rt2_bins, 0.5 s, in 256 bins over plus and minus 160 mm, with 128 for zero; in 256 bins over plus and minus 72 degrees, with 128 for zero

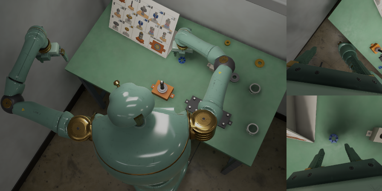R 542 -195 948, 3 0 -100, -16 -99 -1, 66. L 395 419 1250, 0 0 -100, 0 -100 0, 110. Base. Camera -265 -117 2548, 34 8 -94, 0 -100 -9

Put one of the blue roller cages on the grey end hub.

0 136 127 89 128 132 119 103 128 128 128 128 128 128 0 128 128 128
